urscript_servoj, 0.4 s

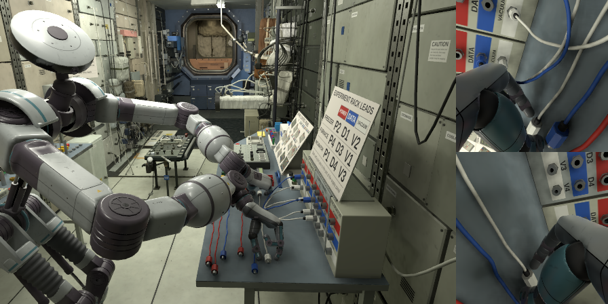R joints 97 32 -87 93 20 -93 47, 828 -193 19, 3 -65 -76, 100 4 0, 18, tips 21 31 153, 22 85 155, 9 54 92. L joints 104 39 -98 96 25 -87 52, 824 258 19, 2 64 -77, -100 3 0, 19, tips 21 -31 153, 23 -85 155, 9 -55 93. Torso joints 424. Base. Camera 746 -1047 653, -5 95 -32, 100 5 -1
servoj([1.6880, 0.5658, -1.5153, 1.6253, 0.3436, -1.6261, 0.8234]) # right
rq_move(215) # right
set_thumb([0.021, 0.031, 0.153]) # right
set_index([0.022, 0.085, 0.155]) # right
set_middle([0.009, 0.054, 0.092]) # right
servoj([1.8235, 0.6769, -1.7058, 1.6700, 0.4444, -1.5163, 0.9127]) # left
rq_move(215) # left
set_thumb([0.021, -0.031, 0.153]) # left
set_index([0.023, -0.085, 0.155]) # left
set_middle([0.009, -0.055, 0.093]) # left
set_torso([0.424])
set_base([0.000, 0.000, 0.0000])

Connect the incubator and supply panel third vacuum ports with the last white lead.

servoj([1.6869, 0.5670, -1.5151, 1.6259, 0.3467, -1.6262, 0.8219]) # right
rq_move(235) # right
set_thumb([0.022, 0.038, 0.153]) # right
set_index([0.024, 0.079, 0.155]) # right
set_middle([0.009, 0.054, 0.093]) # right
servoj([1.8243, 0.6799, -1.7029, 1.6699, 0.4564, -1.5064, 0.8990]) # left
rq_move(231) # left
set_thumb([0.021, -0.037, 0.153]) # left
set_index([0.023, -0.080, 0.155]) # left
set_middle([0.009, -0.055, 0.092]) # left
set_base([0.000, 0.000, 0.0001])
